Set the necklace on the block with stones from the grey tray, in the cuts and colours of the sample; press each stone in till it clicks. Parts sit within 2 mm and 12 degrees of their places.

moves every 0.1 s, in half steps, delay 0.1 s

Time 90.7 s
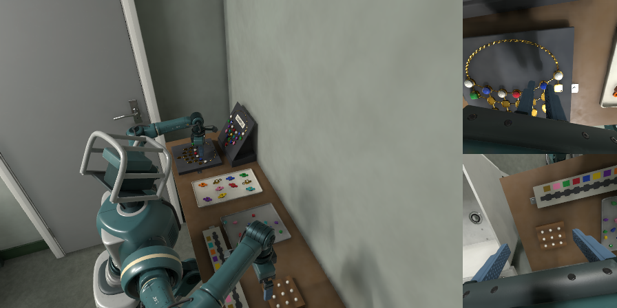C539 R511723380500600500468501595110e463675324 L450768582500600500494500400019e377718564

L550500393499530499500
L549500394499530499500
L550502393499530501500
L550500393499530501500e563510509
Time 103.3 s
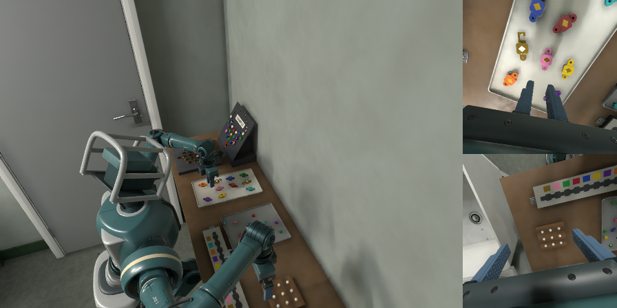C539 R511723380500600500468501595110e463675324 L465768523500600500549500413023e408726565

L546500391500494500500
L546504391499494499500e613504460
L545506390499494499500e608492454
L542508395500494500500e602498443
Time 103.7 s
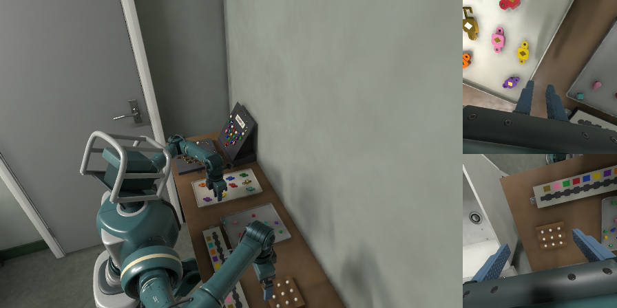C539 R511724380500600499468501595110e463675324 L474768500500600500552500415023e433728557

L538512406500494500500e590508438
L529514429e562508453
L518512455499498499500
L511506479
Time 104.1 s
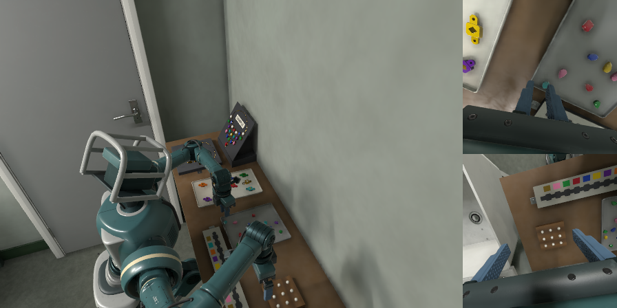C539 R511724380500600500468501595110e463675323 L481770483500600501555501416023e445729548

hold
L500500500
hold
hold
hold
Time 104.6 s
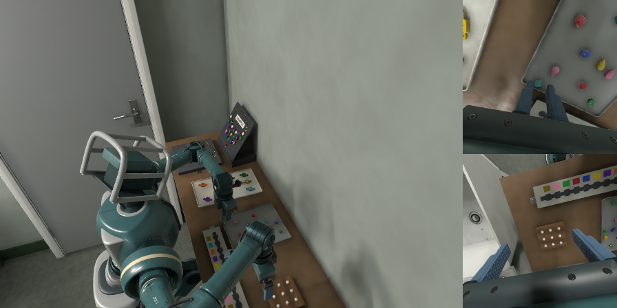C539 R511723380500600500468501595110e463675324 L482771480500600500555500417023e447730546

L496506498500490500500
L494512497499482501500
L492516497499478501500
L492520497500480500500
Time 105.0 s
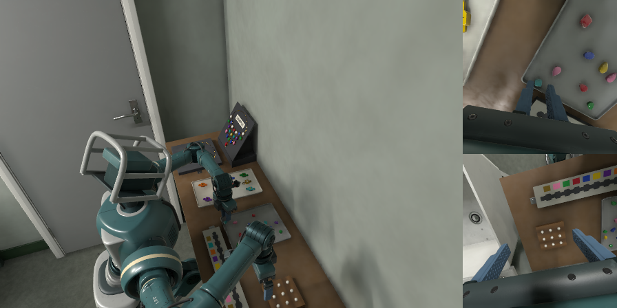C539 R511723380500600500468501595110e463675324 L481773480500600500564500423023e447731546

L494524497500488500500
L499526499
L501518501500498500500
L501510501
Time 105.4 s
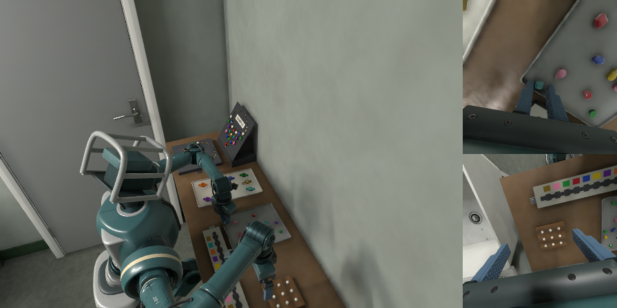C539 R511723380500600500468500595110e463675323 L480778480500600500568500427023e446733546

L506504495
L512500486
L516500482
L515500484
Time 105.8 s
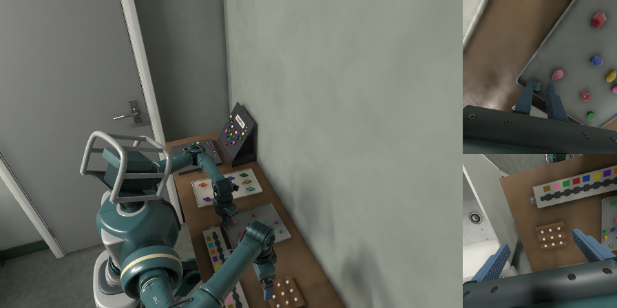C539 R511723380500600500468501595110e463675324 L482778478500600500568500427023e447734545

L509500489
hold
L500494500
L498486504
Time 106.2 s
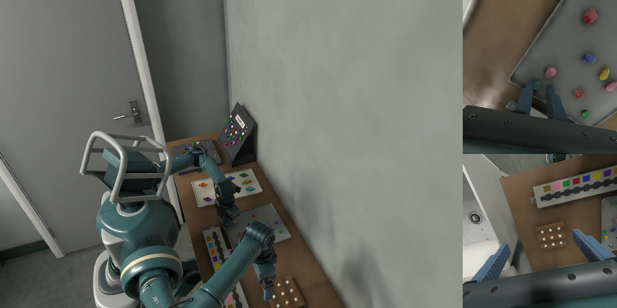C539 R511723380500600500468501595110e463675324 L483778476500600500568500427023e450733543

L498484507
L500486506
L500488506
L500486506
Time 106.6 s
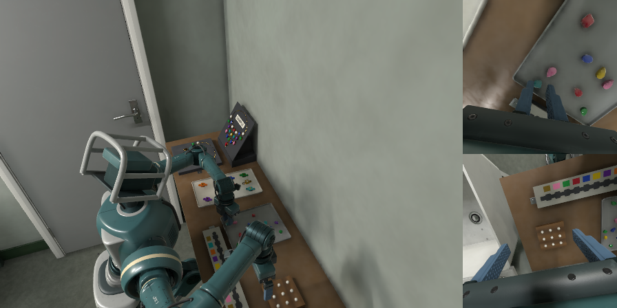C539 R511723380500600500468500595110e463675324 L483774477500600500568500427023e449732543

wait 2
L500500500
hold
L500502500
L500510500
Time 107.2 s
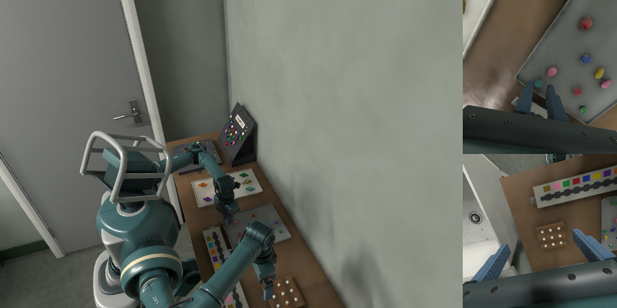C539 R511723380500600500468501595110e463675324 L483773478500600500568500427023e449731544

L500518500
L501524501
L501522501
L500516500
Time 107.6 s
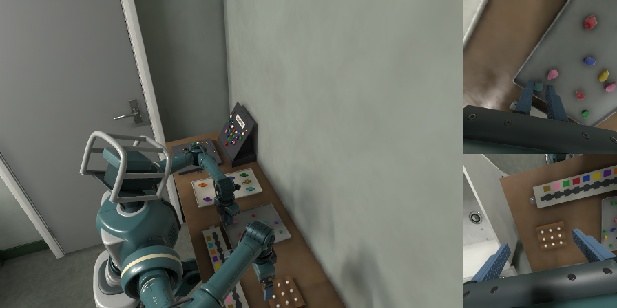C539 R511723380500600500468501595110e463675324 L483778478500600500568500427023e448733544

L500510500
hold
hold
hold
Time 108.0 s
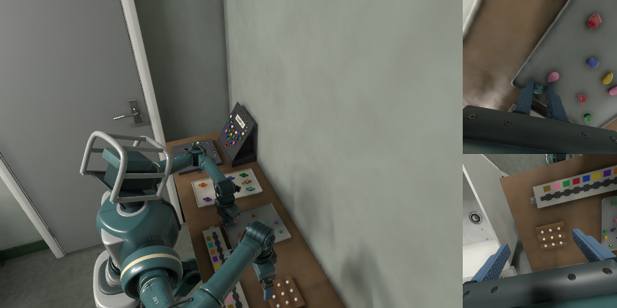C539 R511723380500600500468500595110e463675324 L483779478500600500568500427023e448734544

L500500500500500500478
hold
hold
hold
hold
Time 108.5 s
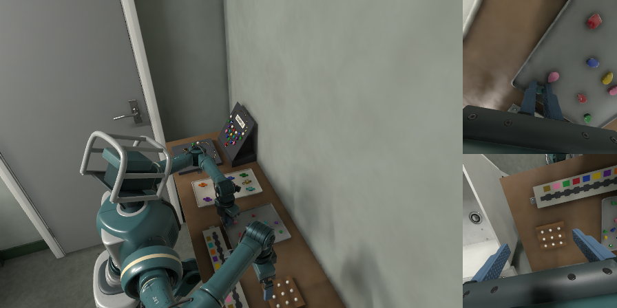C539 R511723380500600500468500595110e463675324 L483779478500600500568500427013e448734544

hold
L500492500
L500478500
L500474500
hold
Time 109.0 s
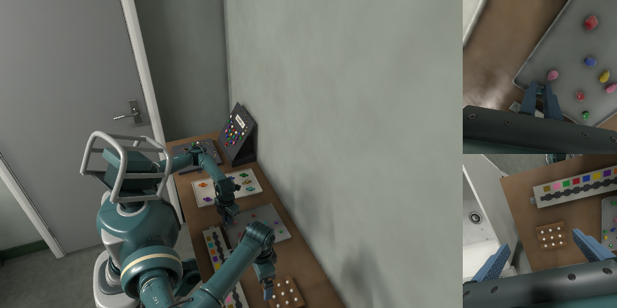C539 R511723380500600500468500595110e463675324 L483776478500600500568500427013e449733544

hold
hold
L493482512
L486464529500502500500e481464523
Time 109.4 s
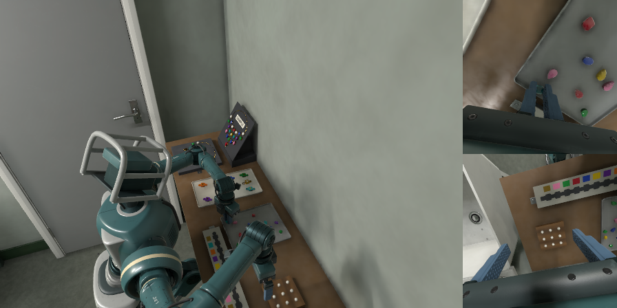C539 R511724380500600500468500595110e463675323 L483774479500600500568500427013e448732544

L475464559501506499500e453450549
L466474581500508500500
L459486596499510501500
L454490603500510500500
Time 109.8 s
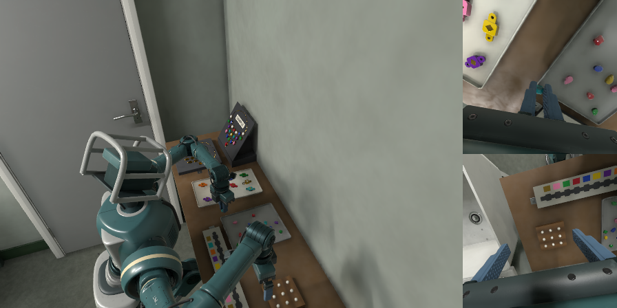C539 R511724380500600500468500595110e463675323 L478768491500600500565499424013e440725552

L454496603501510501500
L454498606501512501500
L455500605501512501500
L455502605500510500500
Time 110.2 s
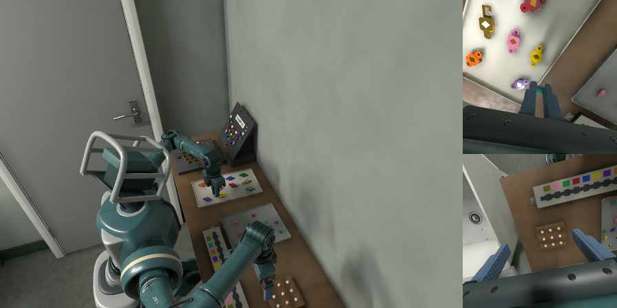C539 R511723380500600500468500595110e463675323 L468768513500600500558500419013e417724563

L455500605500510500500
L455500607501510499500
L454500606503510500500
L454500606501510501500
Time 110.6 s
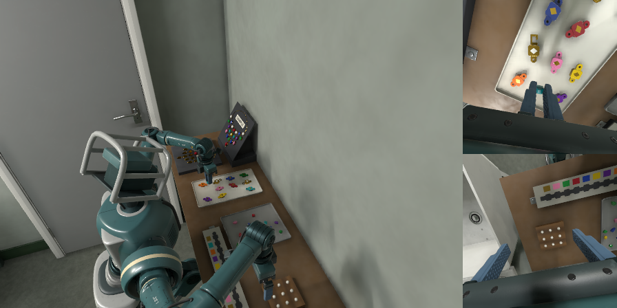C539 R511723380500600500468500595110e463675323 L457768538500600500552500414013e388720566

L455500605500512500500
L457500606500512500500
L454500606501510499500
L455500605503510500500
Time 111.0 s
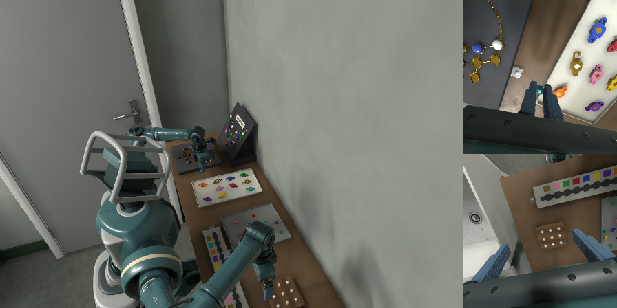C539 R511723380500600500468500595110e463675323 L448768560500600499545499411013e373717563

L454500606503510500500
L455500605500512500500
L455500607500512500500
L455500605501510501500
